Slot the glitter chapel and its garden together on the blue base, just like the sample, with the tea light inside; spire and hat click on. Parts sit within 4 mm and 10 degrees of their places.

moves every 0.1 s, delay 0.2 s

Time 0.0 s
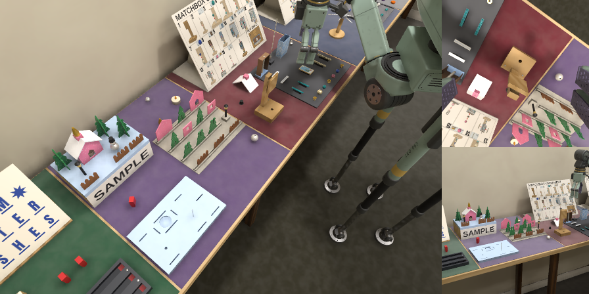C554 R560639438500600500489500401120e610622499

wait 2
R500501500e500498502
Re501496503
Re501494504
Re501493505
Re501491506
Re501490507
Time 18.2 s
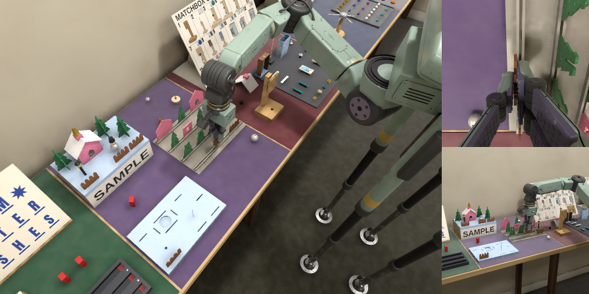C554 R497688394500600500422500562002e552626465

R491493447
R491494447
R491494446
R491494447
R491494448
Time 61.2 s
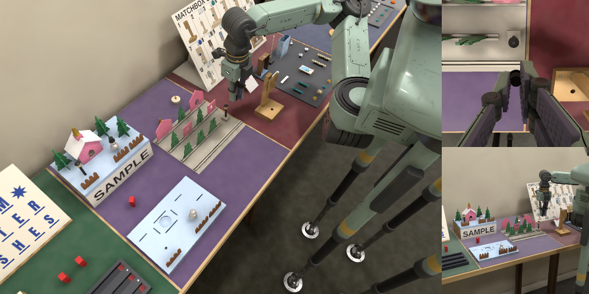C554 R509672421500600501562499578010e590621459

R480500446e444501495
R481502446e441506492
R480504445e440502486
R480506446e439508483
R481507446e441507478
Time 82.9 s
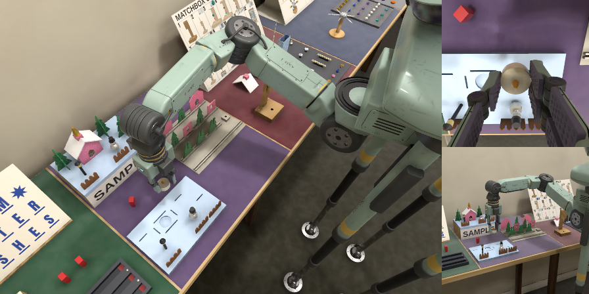C554 R459681346501600501562499578031e511621423

R501526474
R500527485
R500524493
R500515498
hold
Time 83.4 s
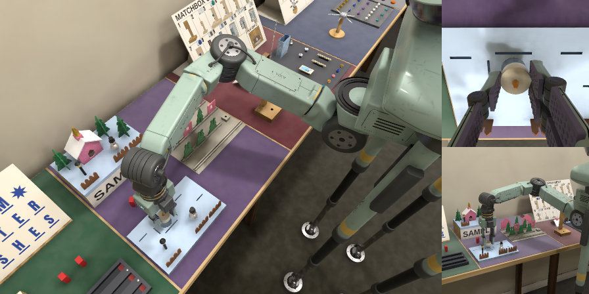C554 R459694331500600500562499578031e502626410

hold
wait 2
R500501500
R500502500
R500504500
R500505500
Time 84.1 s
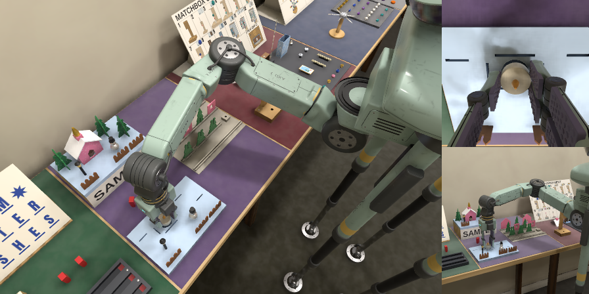C554 R459696331500600500562500578031e501628410

R500505500
R500504500
R500505500
R500505500
R500504500
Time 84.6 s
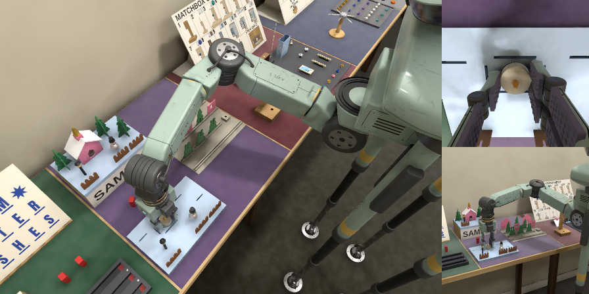C554 R459698331500600500562500578031e501629410

hold
hold
hold
R500501500500500500515
R500501500500500500510
hold
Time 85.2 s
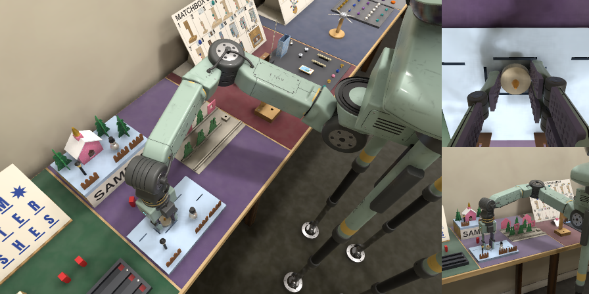C554 R459699331500600500562500578031e501630410

hold
R500497500
R500488500
R500477500e502493500
R500469503
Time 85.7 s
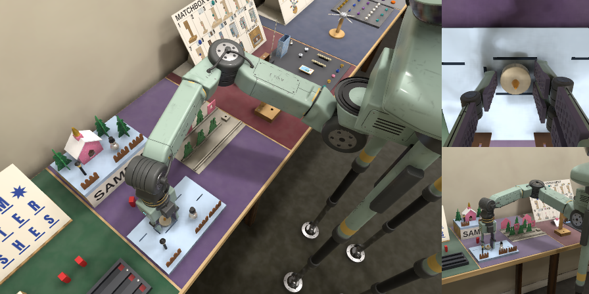C554 R459699331500600500562500578041e501630410

R501466507500499500478
R502469517500491500500
R504476527500482500500
R506483540500476500500
R508488549500472500500
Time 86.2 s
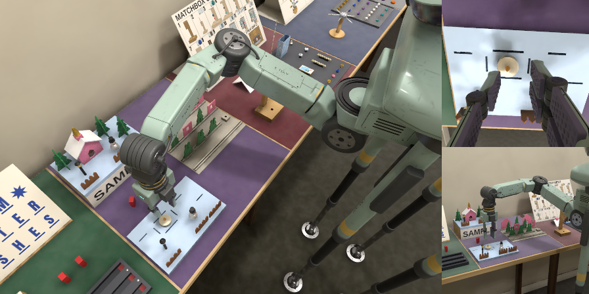C554 R460683335500600500555500583029e504624413

R508491552500470499500
R508491554501469499500
R508491554501469499500
R508491553500470500500
R508491553500470500500e529512530
